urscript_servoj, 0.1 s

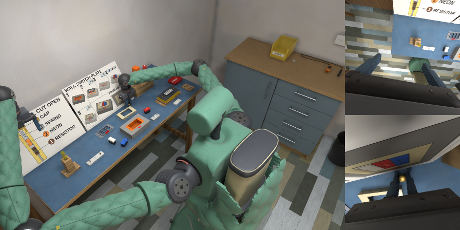R joints 94 32 -97 91 -87 85 -126, 851 -95 833, 0 0 -100, 7 -100 0, 18. L joints 137 72 -107 98 108 -116 27, 633 579 1205, 0 0 -100, 0 -100 0, 110. Torso joints 501. Camera -307 646 1987, 51 -52 -69, -72 -70 0
servoj([1.6467, 0.5626, -1.6849, 1.5805, -1.5136, 1.4915, -2.2042]) # right
rq_move(213) # right
servoj([2.3997, 1.2645, -1.8650, 1.7027, 1.8867, -2.0243, 0.4749]) # left
rq_move(0) # left
set_torso([0.501])

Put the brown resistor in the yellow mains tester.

servoj([1.6527, 0.5640, -1.6810, 1.5841, -1.5089, 1.4984, -2.2021]) # right
rq_move(226) # right
